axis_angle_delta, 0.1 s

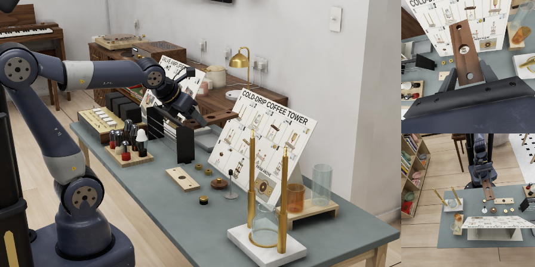R 421 -71 276, 67 -6 -74, -10 -100 -1, 55. Base. Camera -497 -1098 762, 63 69 -36, 73 -68 -2

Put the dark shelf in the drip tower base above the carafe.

position: 0.3 -1.7 1.7; rotation: 0.00 0.00 -1.00 9.0; gripper: 4.5
base: 0.0 0.0 0.0
